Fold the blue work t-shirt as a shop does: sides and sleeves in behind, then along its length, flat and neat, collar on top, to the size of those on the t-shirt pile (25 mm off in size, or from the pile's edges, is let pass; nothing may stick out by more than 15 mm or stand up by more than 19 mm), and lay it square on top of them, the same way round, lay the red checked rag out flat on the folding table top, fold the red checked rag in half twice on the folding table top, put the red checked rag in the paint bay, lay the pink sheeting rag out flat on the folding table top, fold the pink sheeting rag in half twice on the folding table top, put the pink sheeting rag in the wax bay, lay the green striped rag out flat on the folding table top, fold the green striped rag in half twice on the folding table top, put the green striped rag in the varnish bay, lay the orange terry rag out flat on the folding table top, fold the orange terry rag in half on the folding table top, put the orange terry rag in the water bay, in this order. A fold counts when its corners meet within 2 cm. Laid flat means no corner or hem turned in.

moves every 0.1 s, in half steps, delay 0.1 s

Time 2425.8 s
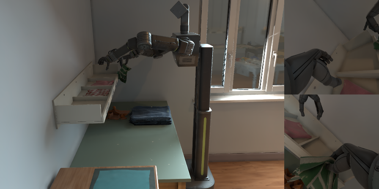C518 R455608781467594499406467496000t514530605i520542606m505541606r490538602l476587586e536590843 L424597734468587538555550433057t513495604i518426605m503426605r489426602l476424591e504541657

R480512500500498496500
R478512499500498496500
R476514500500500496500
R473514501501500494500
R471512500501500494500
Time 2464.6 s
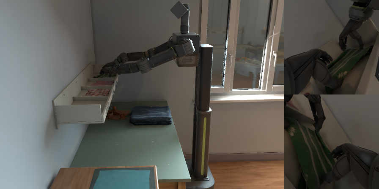C518 R421624799463592516408467477061t512502604i518576605m503576606r489576602l477577591e524590833 L421623766463580546567558453059t513496603i518425605m503424605r489424602l476422591e504586681

R497502512510492498500 Lt499502500
R498502508507494499500t501501500
R499502506504496500500
R501500503503498499500
R502500501
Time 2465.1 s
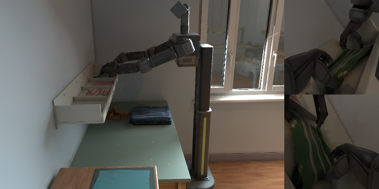C518 R420625801463591519409469472060t513503604i518576605m503576606r489576602l477577591e524588834 L421623766463580546567558453059t513496603i518425605m503424605r489424602l476422591e504586681

hold
L503504499t499502500
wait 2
R501494498 Lt499502500
R501490498
R501484498497500501500
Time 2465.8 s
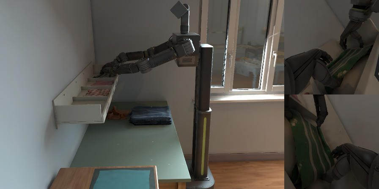C518 R420625801464591519409469472060t513503604i518576605m503576606r489576602l477577591e524588834 L421624766463580546567558453057t513494603i518425605m503424605r489424602l476422591e504586681

R501478498495502502500
R502472496490504502500 Lt499502500
R503468495487506500500 L503504499
R500474485484510501500 Lt499502501
R500482476482512500500 Lt499502501
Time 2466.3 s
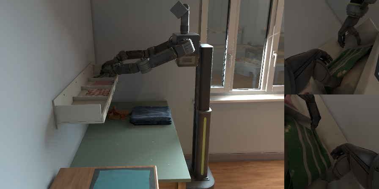C518 R420619800463592513408467478060t513503604i518576605m503576606r489576602l477577591e524587835 L421624766463580546567558453056t513493603i518425605m503424605r489424602l476422591e504586682

R498490466483512503500
R499494464486510502500
R499494464486510502500
R499496464486510502500 Lt499505500
R501506470488510501500
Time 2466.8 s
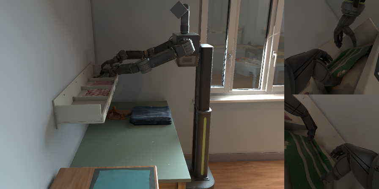C518 R419618793463593505407464489060t513503604i518576605m503576606r489576602l477577591e523590831 L421624766463580546567558453055t513492604i518425605m503424605r489424602l476422591e504586682

R500516476490510502500 Lt499506500
R500524485493508501500 Lt499507500
R502526490
R503520495 Lt499508500
R502516496498502499500
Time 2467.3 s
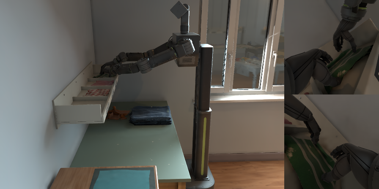C518 R419623790463593503407463495060t513503604i518576605m503576606r489576602l477577591e523593828 L421624766463580546567558453056t513493604i518425605m503424605r489424602l476422591e504586682

Lt499508500
Lt499509500
L501502498
hold
Lt499510499
L504504497t499510499
L504504497t499511499
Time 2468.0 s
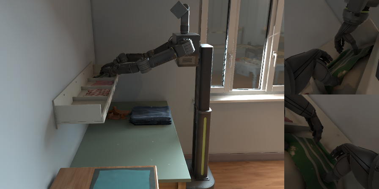C518 R419624790463593503407463496060t513503604i518576605m503576606r489576602l477577591e523594828 L421623766463580546567558453057t513494604i518425605m503424605r489424602l476422591e504586682

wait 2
R503500499 L504502497
R503502499
hold
R502502496
R502502496
hold
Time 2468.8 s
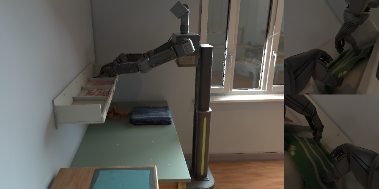C518 R419624790463593503407463496060t513503604i518576605m503576606r489576602l477577591e523594828 L421623766463580546567558453058t513495604i518425605m503424605r489424602l476422591e504586681

Lt500510498
hold
Lt500509498
hold
Lt500506499
R503500499 Lt500505499
hold
R504500502502500501500 Lt499506499
R503500504504498502500
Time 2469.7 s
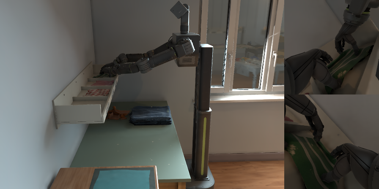C518 R419624790463593503407464496060t513503604i518576605m503576606r489576602l477577591e523594828 L421623766463580546567558453059t514496603i518425605m503424605r489424602l476422591e504586681

R504500506505498503500t500499501 L503504499
R505500509506498501500
R506500511506496501500
R506502511509496500500
R505502513509496500500 Lt498507499
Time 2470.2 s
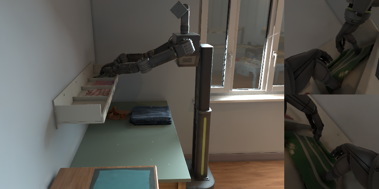C518 R420624793463593506407463492059t514504605i518576605m503576606r489576602l477577591e524594829 L421624766463580547567558453059t513496602i518425605m503424605r489424602l476422591e504586682

R504500511509496500500t498498499
R503500512506494501500t498497499
R505500513508494502500
R505500513509494500500t498497499 L504502497
R507500510509494500500
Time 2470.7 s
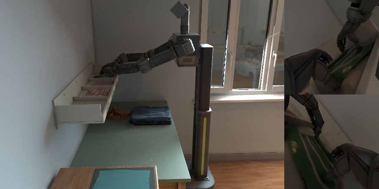C518 R420624795462592509408464488060t513503605i518576605m503576606r489576602l477577591e524593831 L421624766463580547567558453060t513497602i518425605m503424605r489424602l476422591e504586682

R506498507507494499500t498497499 L504504497
R505498504 Lt498507499
R503498504
R502500501503498499500t500499500
Lt498508499
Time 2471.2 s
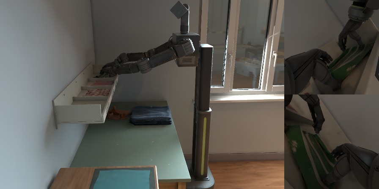C518 R421624797463592512408465483062t512501604i518576605m503576606r489576602l477577591e525592832 L421624766463580546567558453060t513497601i518425605m503424605r489424602l476422591e504586682

Rt500500501
Rt500501501
hold
Lt498508499
R501496498 L504500497
R501492498 L506496496t499509499
R502486496 L509490495
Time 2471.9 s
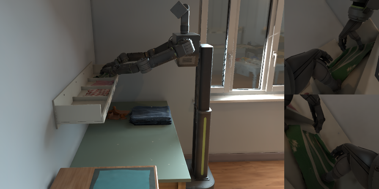C518 R421624797463592512408465483061t512502605i518576605m503576606r489576602l477577591e525591832 L421623766463580546567558453061t512498601i518425605m503424605r489424602l476422591e504586681

R502478496 L514482493
R503470493t501501500 L516474490
R504464491499500502500 L516466485t500499501
R505464489497500501500 L513460482t501493503
R502466490495502502500 L511458476t501491504
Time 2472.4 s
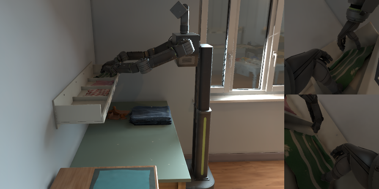C518 R421619796463592512408465483060t513503605i518576605m503576606r489576602l477577591e524590833 L423618764462580546567558453066t512503601i518425605m503424605r489424602l476422591e503585676

R502468490491502500500 L507460475
R502470490488504501500 L506462472
R502470490488504501500 L505462469
R502472490488504501500 L506464468
R503472488489504499500 L508466464
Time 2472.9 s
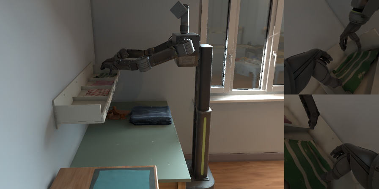C518 R421614795462592507408463487060t513503605i518576605m503576606r489576602l477577591e524589833 L424611759462580546567558453059t512496604i518425605m503424605r489424602l476422591e503580669

R504472486490506498500 L507470461498502499500t500501500
R502472486492506498500 L508472460494504499500
R500474485492506498500 L506474459489506499500
R499476484495508497500 L507478457485508500500
R500476482495508497500 L507480457483508499500
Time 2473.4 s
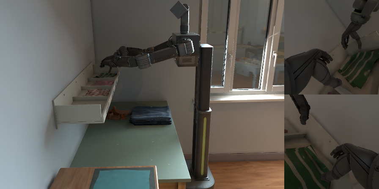C518 R421608792464593502407464494060t513503605i518576605m503576606r489576602l477577591e522588832 L425605751464582543565556449060t512497604i518425605m503424605r489424602l476422591e502571661

R500476482495508497500 L509482458480510500500
R500478482495508497500 L509484462480510500500
R500482487 L506488468483508499500
R500488491498504499500 L505492476486506498500
R501492494498504499500 L503494484
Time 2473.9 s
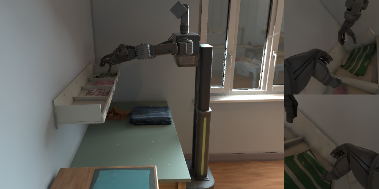C518 R420604789466594501406466499060t513503605i518576605m503576606r489576602l477577591e519587829 L426603744466587536562549439060t512497604i518425605m503424605r489424602l476422591e502555658

L504496491
R504496497
hold
hold
hold
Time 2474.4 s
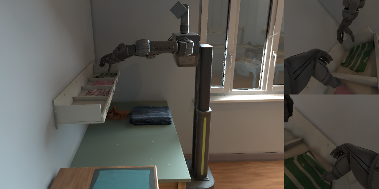C518 R420604788466594501406466501060t513503605i518576605m503576606r489576602l477577591e519587829 L426602742467588534562547437060t512497604i518425605m503424605r489424602l476422591e502552659

hold
hold
L504500500
R504500502
L504500500
hold
R503498499
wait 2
R501498494
R501500487
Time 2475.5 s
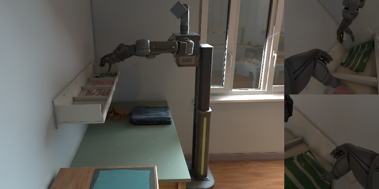C518 R420604789466594501406466501060t513503605i518576605m503576606r489576602l477577591e519587829 L426602743467588533562547437060t512497604i518425605m503424605r489424602l476422591e502552659

R498502481499500502500
R495504473
R493508468500498504500
R492512461e484504473
R492516461e485506471
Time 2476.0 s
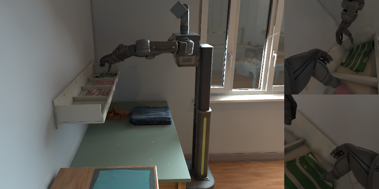C518 R418605783465594500406465500060t513503605i518576605m503576606r489576602l477577591e517588825 L426602743467588533562547437060t512497604i518425605m503424605r489424602l476422591e502552659

R490518460501500503500e484506468
R492520461
R493522464500500504500
R494526466
R493528468
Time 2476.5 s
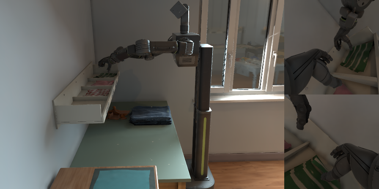C518 R416610776463593500407463500060t513503605i518576605m503576606r489576602l477577591e515590820 L426602743467588534562547437060t512497604i518425605m503424605r489424602l476422591e502552659

R492530470
R491532472
R493536477
R496538480
R498538486500500500500
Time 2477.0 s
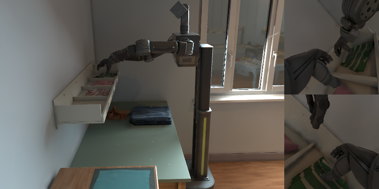C518 R414616771463593500407463500060t513503605i518576605m503576606r489576602l477577591e514593814 L426602743467588534562547437060t512497604i518425605m503424605r489424602l476422591e502552659

R501534489
R503526495
R504518497
hold
hold
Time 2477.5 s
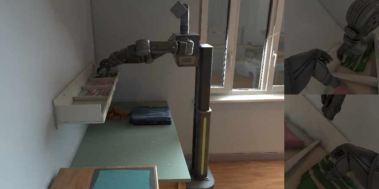C518 R414623769463593500407463500060t513503605i518576605m503576606r489576602l477577591e514595812 L426602743467588534562547437060t512497604i518425605m503424605r489424602l476422591e502552659

hold
hold
hold
R503500499
hold
hold
R503500499
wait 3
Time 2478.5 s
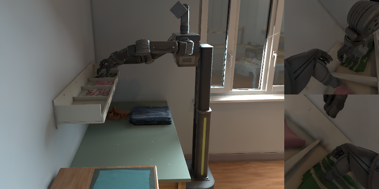C518 R413623769463593500407463500060t513503605i518576605m503576606r489576602l477577591e514595812 L426602743467588534562547437060t512497604i518425605m503424605r489424602l476422591e502552659

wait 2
R500500500
R498500499
R496500500
R494500499
R494500499
R494500499
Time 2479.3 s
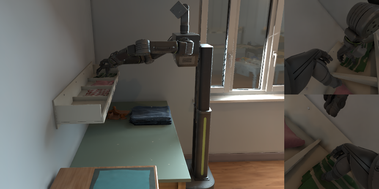C518 R412624769463593500407463500060t513503605i518576605m503576606r489576602l477577591e513595811 L426602743467588534562547437060t512497604i518425605m503424605r489424602l476422591e502552659

R493500501
R495500502
R496500500
hold
R500500500
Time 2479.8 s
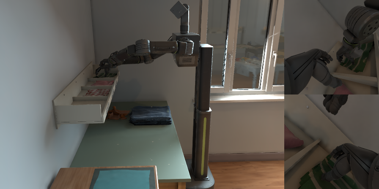C518 R410624769463593500407463500060t513503605i518576605m503576606r489576602l477577591e513594810 L426602743467588534562547437060t512497604i518425605m503424605r489424602l476422591e502552659

hold
Rt499500499
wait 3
R503494499
R503488499
R504478500
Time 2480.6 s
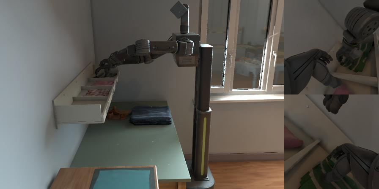C518 R410624769463593500407463500060t512503604i518576605m503576606r489576602l477577591e513594809 L426602743467588534562547437060t512497604i518425605m503424605r489424602l476422591e502552659

R504470500
R504460500t500500501
R505454503
R510452507
R513456515
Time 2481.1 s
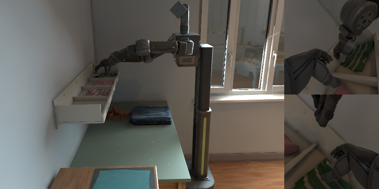C518 R411616769463593500407463500060t512503605i518576605m503576606r489576602l477577591e512592811 L426602743467588534562547437060t512497604i518425605m503424605r489424602l476422591e502552659

R518458522
R520462527
R523466531
R525472532
R529476533
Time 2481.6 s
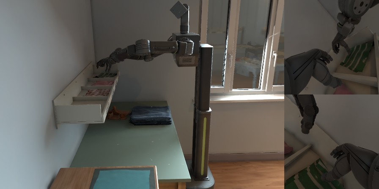C518 R414609775463593500407463500060t512503605i518576605m503576606r489576602l477577591e514590818 L426602743467588534562547437060t512497604i518425605m503424605r489424602l476422591e502552659

R530480534
R532482535
R530484536
R529486533e517490534
R524488529
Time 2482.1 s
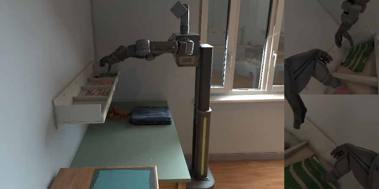C518 R420605783463593500407463500060t512503605i518576605m503576606r489576602l477577591e518590826 L426602743467588534562547437060t512497604i518425605m503424605r489424602l476422591e502552659

R521492521
R517496517
hold
hold
R504498500
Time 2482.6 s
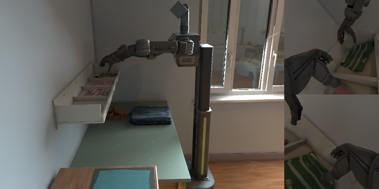C518 R423605786463593500407463500060t512503605i518576605m503576606r489576602l477577591e521589829 L426602743467588534562547437060t512497604i518425605m503424605r489424602l476422591e502552659

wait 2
B499501500
B492505500
B480513500
B468521500
B458527499
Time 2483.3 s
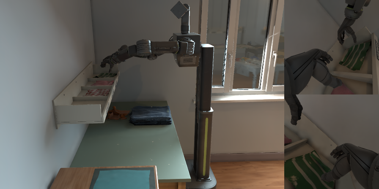C518 R431605780463593500407463500060t512503605i518576605m503576606r489576602l477577591e528589825 L434603737468589533562546437060t512497604i518425605m503424605r489424602l476422591e509552653

B454530499
B456529500
B464523500
B475516500
L488508512498500499500
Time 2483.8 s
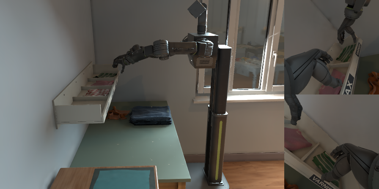C518 R452604766463593501407463500060t512503605i518576605m503576606r489576602l477577591e548589811 L455602723467588534562547437060t512497604i518425605m503424605r489424602l476422591e529552641

hold
hold
hold
hold
hold
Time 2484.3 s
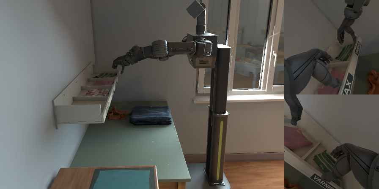C518 R450605768463593500407463500060t512503605i518576605m503576606r489576602l477577591e549589811 L453603725468589533562546437060t512497604i518425605m503424605r489424602l476422591e529552640

hold
hold
hold
hold
hold
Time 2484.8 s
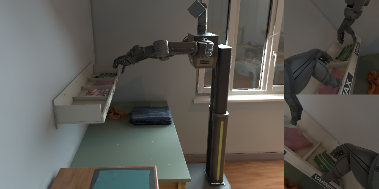C518 R450605768463593500407463500060t512503605i518576605m503576606r489576602l477577591e549589811 L453603725467589533562547437060t512497604i518425605m503424605r489424602l476422591e529552641

hold
hold
R511498501i500498500m500497500r500498500l500497501 L511498496500498500500t500497500i500505500m500503500r500502500l501505501
R516500503500502500500t501506500i500492500m500492500r500492500l500492501 L514500493498498499500t500495500i500507500m500505500r500504500l501508501
R529502509500504500500t501510500i500489500m500488500r500489500l500488500 L523500489497494496500t500495500r500504500
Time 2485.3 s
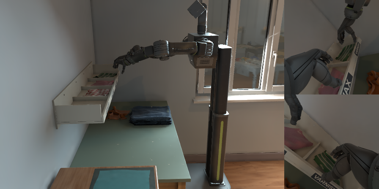C518 R452605768463593500407463501053t512506605i518571606m503571606r489571602l478570593e549589812 L455603724467589533563546437053t513494604i518430605m503428605r489426602l477429592e530553639

R540502514501506498500t500510500i500489500m500488500r500488500 L534502485495494496500t500495500i500504500m500505500r500504500
R552502520501508498500t500509500i500495500m500495500r500495500 L546504482494490493500t500498500i500501500m500501500r500505500
R560504523500510496500t500503500i500495500m500496500r500495500l499501499 L554508479493490492500t500494500i500504500m500501500
R566508524500510496500t500503500l499499500 L557514478491490491500t500499500i500501500
R566514524501512494500t500501500i500499500m500499500 L556516480491494491500t500495500i500503500m500502500
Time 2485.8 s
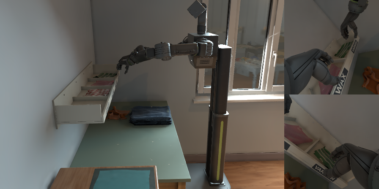C518 R463606772464593503407464507034t513515605i518561606m503561606r489561602l477564592e555590818 L464604720470592526569540439044t513489604i518434605m503430605r489432602l477430592e532556633

R565522522499510493500t500508498i500496499m500497499 L554524483491496491500t500501500i500499500
R561530520500510491500t500503500i500499500m500500499 L552532487492498489500
R557538520500510491500t500501500 L549540490492498489500t500501500
R551544519500508491500i500501500m500501500 L544546490493500490500
R547550518498508490500e529504518 L539550492493500492500e502516496
